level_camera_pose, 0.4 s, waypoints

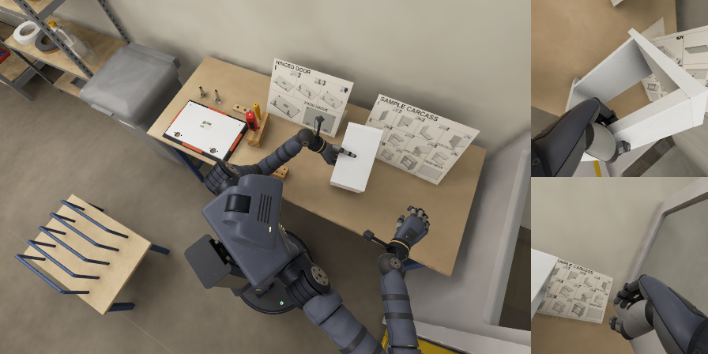R 387 969 259, 29 74 61, 63 -63 46, 21, tips 15 29 124, 21 65 125, 4 65 125, -13 66 122, -28 68 109. L 247 1032 526, 91 -3 -41, -10 -98 -15, 10, tips 14 -25 125, 19 -49 121, 4 -51 124, -12 -54 122, -26 -55 109. Base. Camera 1282, -10 91 40, 99 11 0
R597742315529574561563437546021t500500500i500500500m500500500r500500500l500500500 L562758381591497459490402485010t500500500i500500500m500500500r500500500l500500500 B500500500

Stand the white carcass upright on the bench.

R597742315528574561563437546022 L562764381591501458496401488000t509445469i501514492m501510494r501506497l499503499
